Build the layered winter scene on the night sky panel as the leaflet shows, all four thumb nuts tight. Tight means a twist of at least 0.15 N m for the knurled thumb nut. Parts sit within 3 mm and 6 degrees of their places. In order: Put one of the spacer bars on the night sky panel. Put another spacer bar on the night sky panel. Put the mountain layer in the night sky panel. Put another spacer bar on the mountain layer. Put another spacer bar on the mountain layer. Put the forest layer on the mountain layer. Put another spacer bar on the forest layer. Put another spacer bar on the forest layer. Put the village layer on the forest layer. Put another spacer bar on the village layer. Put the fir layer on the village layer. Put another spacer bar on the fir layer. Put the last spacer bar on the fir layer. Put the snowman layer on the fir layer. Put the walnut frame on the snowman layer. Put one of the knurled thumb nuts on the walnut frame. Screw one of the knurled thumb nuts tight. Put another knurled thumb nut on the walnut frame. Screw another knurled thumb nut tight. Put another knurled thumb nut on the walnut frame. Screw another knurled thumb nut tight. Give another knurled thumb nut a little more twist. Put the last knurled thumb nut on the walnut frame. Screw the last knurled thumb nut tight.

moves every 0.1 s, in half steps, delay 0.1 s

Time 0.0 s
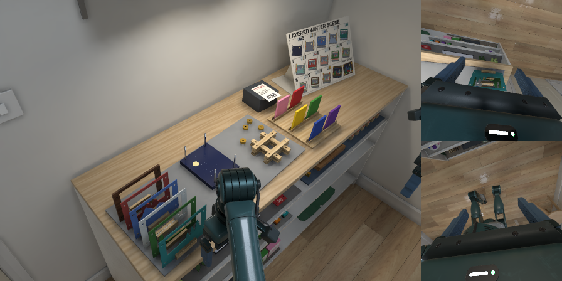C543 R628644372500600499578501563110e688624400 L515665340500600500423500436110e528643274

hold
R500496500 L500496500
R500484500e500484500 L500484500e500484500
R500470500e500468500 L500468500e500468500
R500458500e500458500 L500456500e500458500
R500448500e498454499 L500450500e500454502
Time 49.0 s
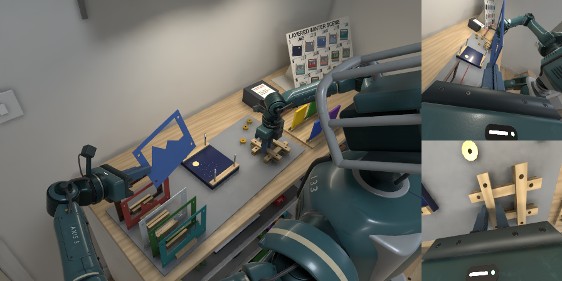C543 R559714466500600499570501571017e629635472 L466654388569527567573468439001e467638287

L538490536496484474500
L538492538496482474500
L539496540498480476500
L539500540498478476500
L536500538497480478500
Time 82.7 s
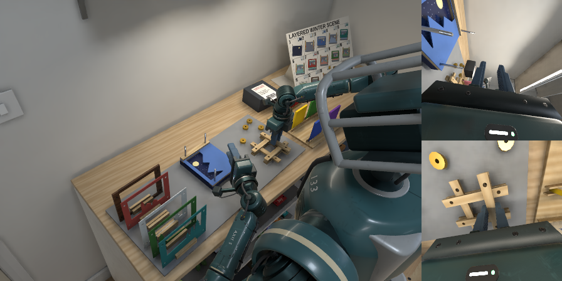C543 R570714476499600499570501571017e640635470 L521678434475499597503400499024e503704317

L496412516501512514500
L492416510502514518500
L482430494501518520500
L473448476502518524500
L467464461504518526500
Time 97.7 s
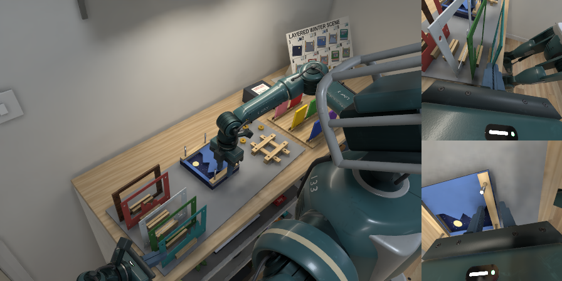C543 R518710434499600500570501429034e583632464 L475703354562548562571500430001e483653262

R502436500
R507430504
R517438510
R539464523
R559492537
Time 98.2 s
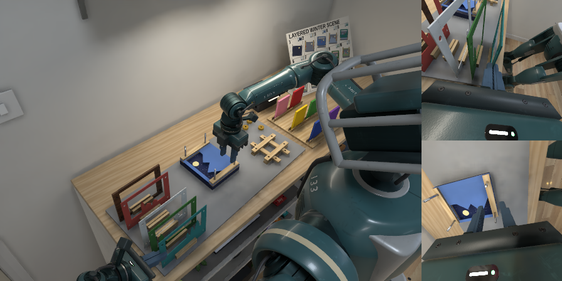C543 R521693436499600501570501429034e588624465 L475703354562548562571500430001e483653262

R566504543e571496521
R566504541e572496517
R567506539500498498500e574502515
R568506541
R566508541
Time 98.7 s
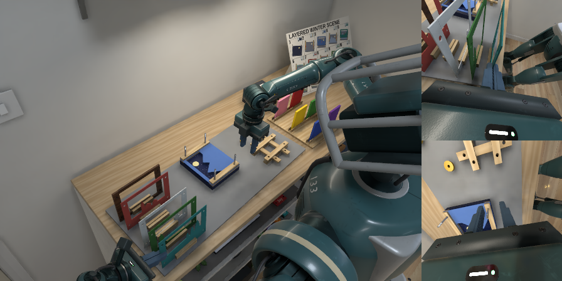C543 R540694447499600500571501429034e608623471 L475703354562548562571500430001e483653262

R566508541
R568508541
R567508539
R566510539
R562514540e567510489
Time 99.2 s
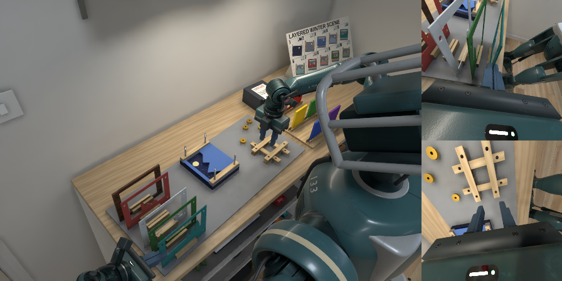C543 R558696459500600500571500429034e629627471 L475703354562548562571500430001e483653262

R554534534500498500500e553512489
R541554525
R524564513
R507564504
R500550500
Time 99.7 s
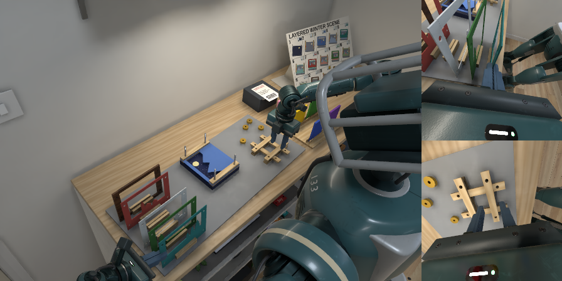C543 R569709466500600500572500430034e641632469 L475703354562548562571500430001e483652262

R500532500
R500518500
R500512500
hold
hold
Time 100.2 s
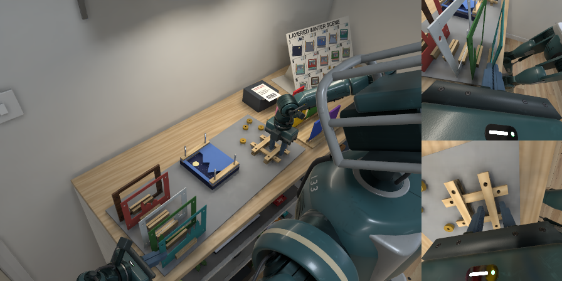C543 R569716466500600500572500430034e640635470 L475703354562548562571500430001e483652262

R500500500500500500495
hold
R500500500500500500495
hold
R500500500500500500495
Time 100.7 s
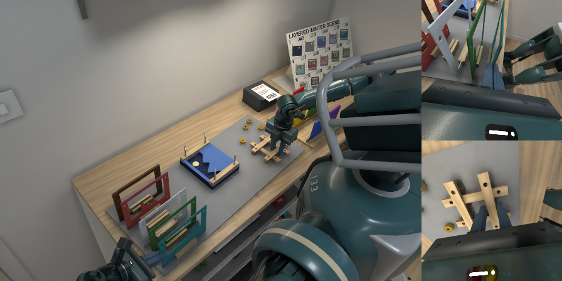C543 R569716466500600500572500430024e640635470 L475703354562548562571500430001e483652262

hold
R500500500500500500495
hold
hold
hold
R500500500500500500495
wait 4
L500488500
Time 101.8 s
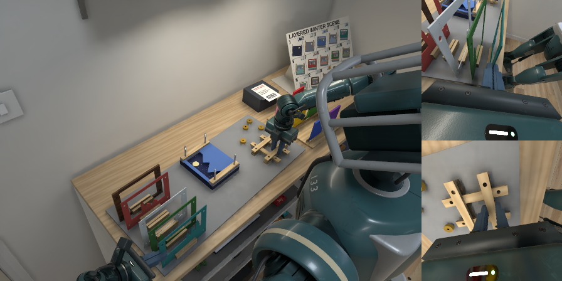C543 R569716466500600500572500430017e640635470 L475703354562548562571500430001e483652262

L500474500
L500456500
L500442500
L500430500
L498420500
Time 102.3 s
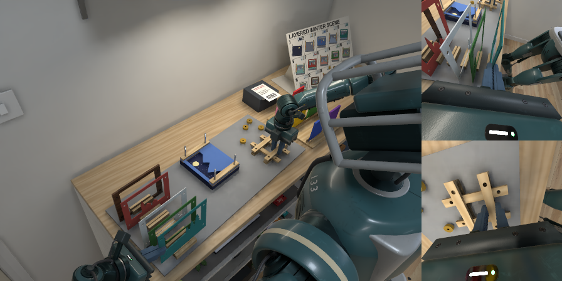C543 R569716466500600500572500430017e640635470 L475694354561548562571500430001e483648261

L500416500
L500416502
L505416505501498498500
L507418513502496493500
L516436529502494485500
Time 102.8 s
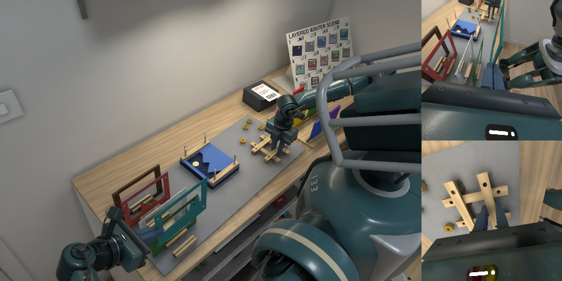C543 R569716466500600500572500430017e640635470 L475671355561548563572500430001e484640258

L522458546502492475500
L526470555503490470500
L526472555503488472500
L526474555503488472500e488524519
L526474555503488470500e487524524
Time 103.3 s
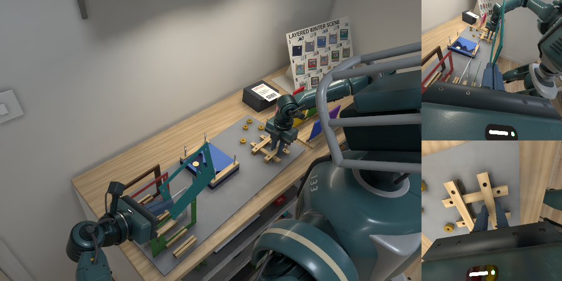C543 R569716466500600500572500430017e640635470 L481658367564533569576486436001e481647263

L524474554503488470500e489524521
L523478552503488472500
L525480551503488472500
L525482549503486472500
L526486547501486473500
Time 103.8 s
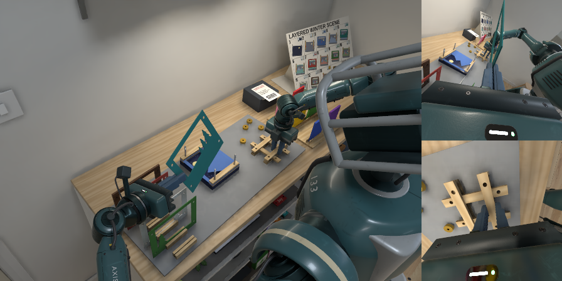C543 R569716466500600500572500430017e640635470 L488652382563514577576466444001e478654269

L526488545501486473500
L523488544501484473500
L525490543501484473500
L525494541500484475500
L524496539500484475500
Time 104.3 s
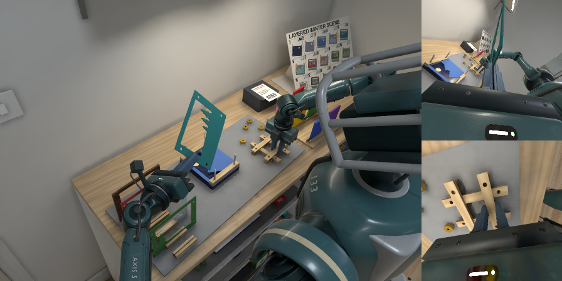C543 R569716466500600500572500430017e640635470 L495648395552497585572447454001e477660274

L524498537499484473500
L523502535499482473500
L525504535500482475500
L525506533500484475500
L523504533498484476500
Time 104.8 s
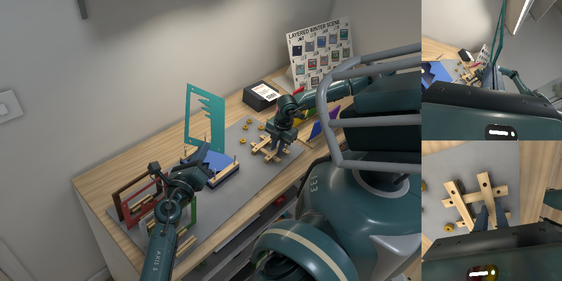C543 R569716466500600500572500430017e640635470 L502648405536486592563430465001e476666280

L525506533498482474500
L527506532499482473500
L525506533498482476500
L523506533498482476500
L525508533498484476500
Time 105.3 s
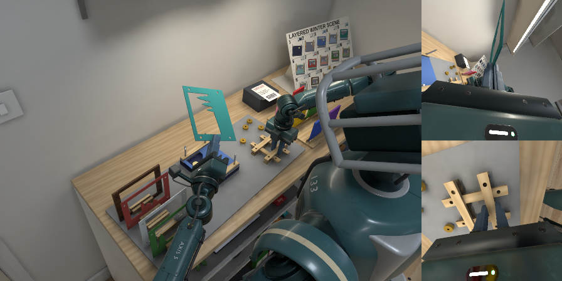C543 R569716466500600500572500430017e640635470 L509650415516481597549416476001e475672291

L521508528499486478500
L518506522500488482500
L512504516499490486500
L509502510498492490500
L506502507
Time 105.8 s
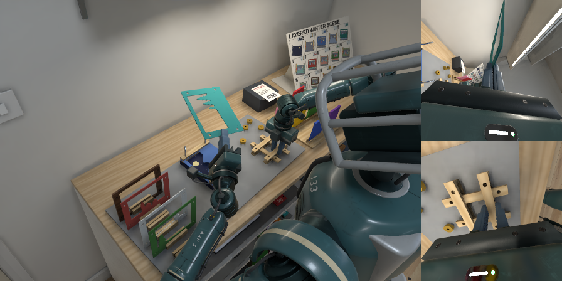C543 R569716466500600500572500430017e640635470 L514651422500481598534408482001e478682305

hold
L498500500
hold
hold
hold
L503500503501498496500
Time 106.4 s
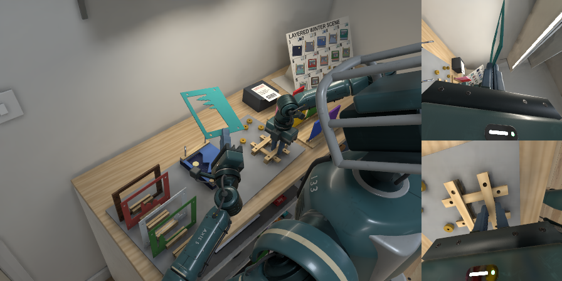C543 R569716466500600500572500430017e640635470 L515652423498481598533407483001e479683307

L509502510500494492500
L513504517499492488500
L516506521500490484500
L518510524499486480500
L519516528499484478500
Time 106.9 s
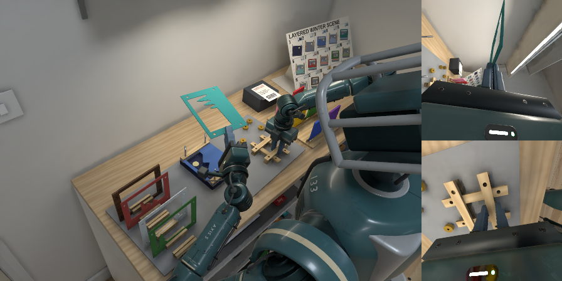C543 R569716466500600500572500430017e640635470 L518653427488482598523404485001e483689314

L520524530496484476500
L520532530496484476500
L513546526495486479500
L505560521492490484500
L495566512491496490500
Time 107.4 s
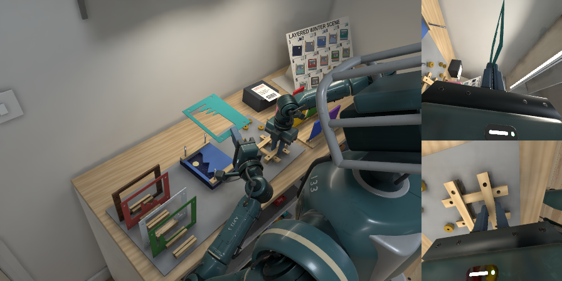C543 R569716466500600500572500430017e640635470 L522662434472491595504400492001e499700326

L489568505492500494500
L486570501491502498500
L487570499492504500500
L491570498
L494568500498502500500
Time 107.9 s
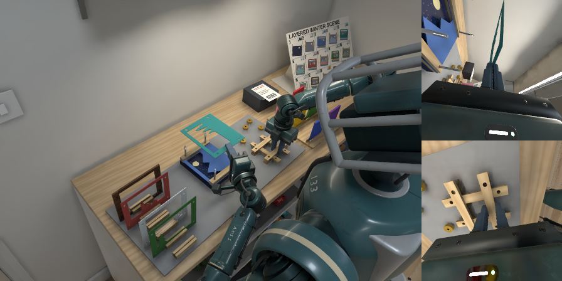C543 R569716466500600500572500430017e640635470 L519681435472499596500400499001e502703319

L496562501498500500500
L498550500e511506485
L500534500e506502490
L500522500
L502512500
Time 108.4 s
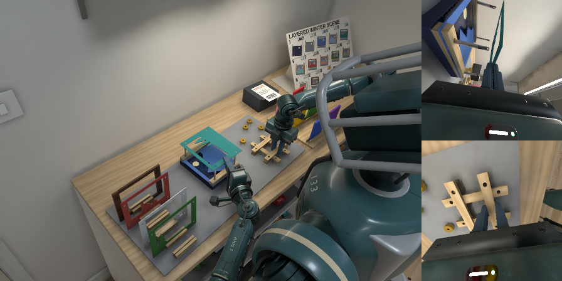C543 R569716466500600500572500430017e640635470 L518695436472500596500400500001e506706314

L500508500
L500504500
hold
hold
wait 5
R500484500
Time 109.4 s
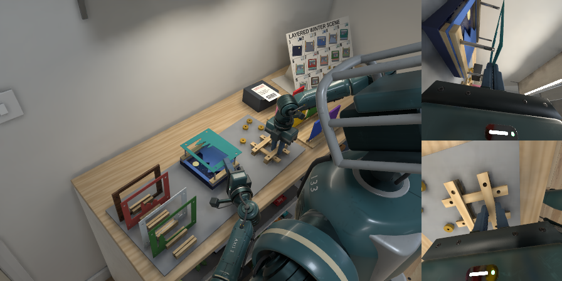C543 R569716466500600500572500430017e640635470 L519697436472500596500400500001e507706313

R500466500
R494448501
R486436501
R469436501e476472504
R453440501
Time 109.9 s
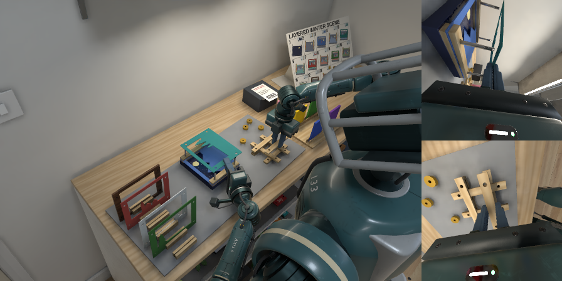C543 R568705466499600500571501430017e641632469 L519697436472500596500400500001e507706313

R441446502
R435452502500502500500
R431460497
R428466491
R426476484
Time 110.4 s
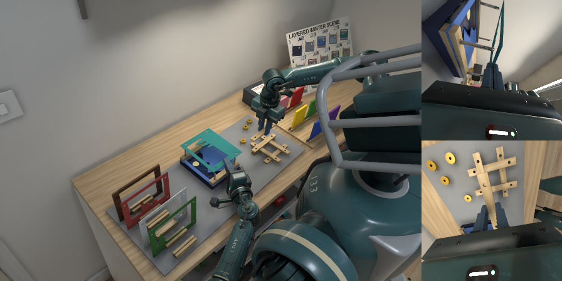C543 R552691466500600500571500429017e626625471 L519696436472500596500400500001e506707313

R425484480
R424492476
R425500471e423490488
R424502468
R422500468
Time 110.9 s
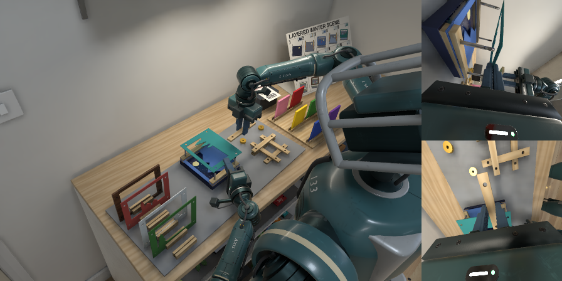C543 R531687460500600500571500429017e604622470 L519697436472500596500400500001e507706313

R425502471
R427502471
R431502472
R435502473
R449502478
